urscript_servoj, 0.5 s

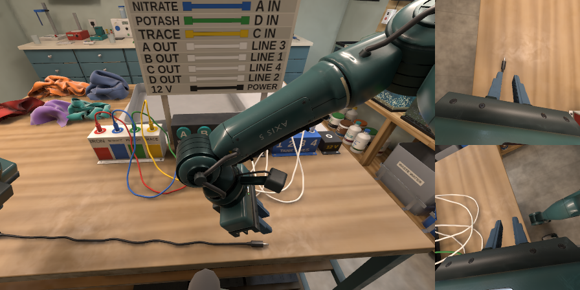R joints 114 8 -116 115 -70 96 14, 315 -108 941, -1 -58 -81, -99 10 -6, 22. L joints 108 82 -112 122 -116 100 -60, 368 464 940, 7 49 -87, 99 -14 0, 22. Torso joints 360. Base. Camera 115 -4 1300, 78 -4 -62, -6 -100 0
servoj([1.9820, 0.1364, -2.0167, 2.0101, -1.2299, 1.6798, 0.2506]) # right
rq_move(204) # right
servoj([1.8879, 1.4392, -1.9575, 2.1249, -2.0195, 1.7528, -1.0522]) # left
rq_move(204) # left
set_torso([0.360])
set_base([0.000, 0.000, 0.0000])

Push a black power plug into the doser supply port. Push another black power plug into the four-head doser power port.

servoj([1.9042, 0.0167, -2.0443, 1.9413, -1.2213, 1.7010, 0.2352]) # right
servoj([1.8352, 1.4969, -1.9788, 2.0633, -2.0696, 1.6996, -1.0475]) # left
set_base([0.000, 0.000, 0.0001])
